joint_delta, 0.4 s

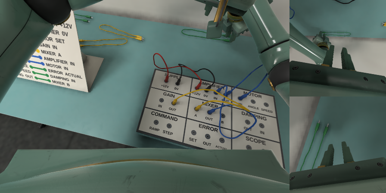R joints 69 28 -39 65 68 -126 -53, 658 -386 83, 14 -39 -91, -94 -35 0, 22. L joints 106 -9 -77 87 90 -104 96, 513 -181 287, 53 -31 -79, 51 86 1, 21. Torso joints 221. Base. Head 0 66. Camera 178 0 501, 40 0 -91, 0 -100 0

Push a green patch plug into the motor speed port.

R499502501503501500500500 L501498499499500499501500 B528518548
